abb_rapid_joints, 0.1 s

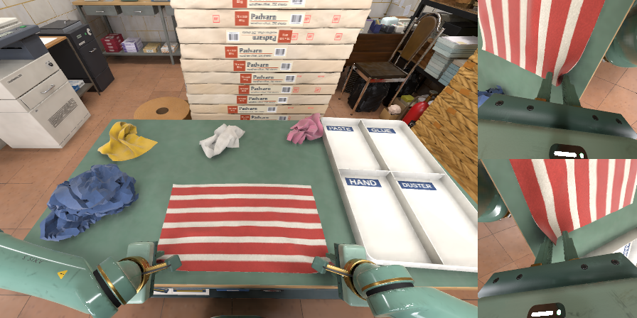R joints -2 58 -47 141 32 -92 8, 275 -245 842, 43 -1 -90, 90 -4 43, 20. L joints 66 54 -122 140 36 -95 47, 279 213 844, 43 0 -90, -90 -3 -43, 20. Torso joints 372. Base. Head 0 48. Camera 133 0 1407, 67 0 -74, 0 -100 0
T_ROB_R: MoveAbsJ [-2.2,58.5,-47.1,140.8,32.3,-92.3,7.7], vmax, fine, tool0;
T_ROB_R: g_MoveTo 20.3;
T_ROB_L: MoveAbsJ [66.0,54.3,-122.2,140.3,35.9,-94.6,46.9], vmax, fine, tool0;
T_ROB_L: g_MoveTo 20.1;
Set_torso [371.7];
Set_base [0.0,0.0,0.0];
Set_head [0.1,47.9];

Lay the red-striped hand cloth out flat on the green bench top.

T_ROB_R: MoveAbsJ [-1.3,61.9,-46.0,141.2,39.2,-91.4,6.0], vmax, fine, tool0;
T_ROB_L: MoveAbsJ [69.1,57.0,-122.8,140.8,40.7,-90.0,41.4], vmax, fine, tool0;
Set_base [0.2,-0.1,0.0];
Set_head [0.0,47.9];
